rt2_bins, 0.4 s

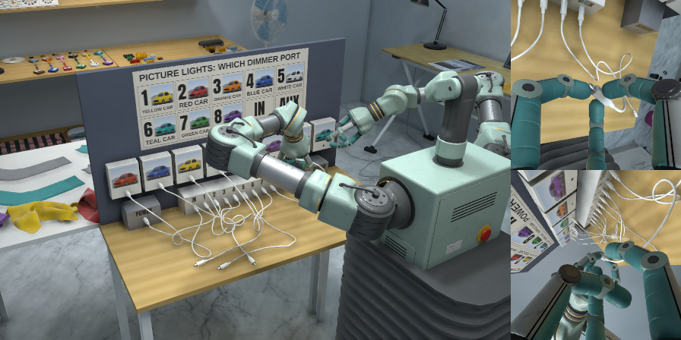R 528 -69 234, 40 73 -55, -90 19 -39, 31, tips 0 28 103, 18 10 147, -18 10 147. L 521 65 183, 35 -39 -85, 56 -64 52, 14, tips 0 16 132, 13 -7 132, -13 -7 132. Base. Camera -650 927 924, 76 -46 -47, -51 -86 0

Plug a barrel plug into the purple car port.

0 117 159 121 141 125 130 200 128 128 128 128 128 128 128 128 128 140 131 125 108 113 88 235 128 128 128 128 128 128 128 128 128 128 128 128
